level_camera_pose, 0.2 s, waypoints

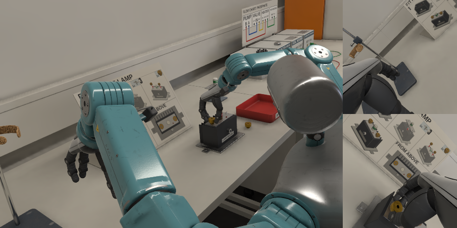R 94 494 1101, 0 100 0, -74 0 67, 22, tips 15 29 124, 24 66 125, 6 66 125. L -187 371 569, 0 100 0, 75 0 -66, 96, tips 15 12 123, 21 -106 124, 4 -106 125. Base. Camera 603, -4 39 92, 99 10 0
R523624525500600500426500567022t500500500i500500500m500500500 L453593392500600500575500434096t500500500i500500500m500500500 B500500500

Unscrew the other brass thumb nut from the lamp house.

R523623525500600500466500594021t500499500i500498501m501497501
